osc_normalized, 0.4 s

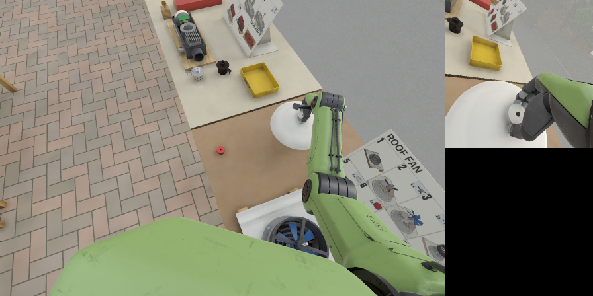R 673 -159 168, 0 0 -100, 100 -1 0, 31, tips 15 23 124, 24 69 125, 6 69 125, -10 43 56. Base. Camera 112 16 853, 44 12 -89, 26 -96 0

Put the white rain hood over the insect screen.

[0.000, -0.004, 0.093, 0.000, 0.000, 0.000, 0.66, 0.000, 0.000, 0.000, 0.000, 0.000, 0.000, 0.000, 0.000, 0.000, 0.000, 0.000, 0.000, 0.000, 0.000, 0.000]
